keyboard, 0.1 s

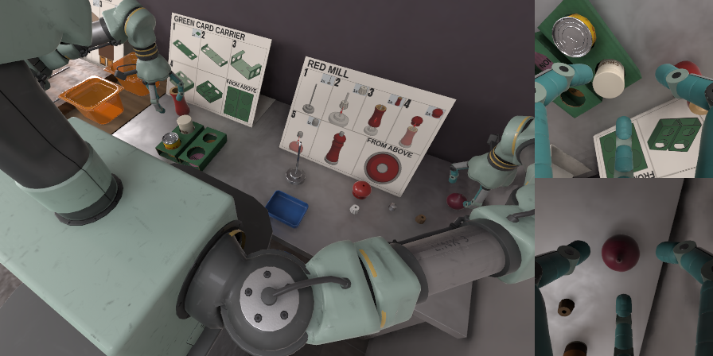R 557 599 400, 17 98 13, 62 -1 -79, 69, tips 0 -43 147, 36 21 147, -36 21 147. L -326 527 694, 0 100 0, -84 0 54, 66, tips 0 41 146, 35 -21 146, -36 -21 147. Base. Camera 682, 0 81 59, 100 0 0

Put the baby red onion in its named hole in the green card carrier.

R> f7 w1 x4 thumb 0 -9 -1 index 7 5 0 middle -7 5 0
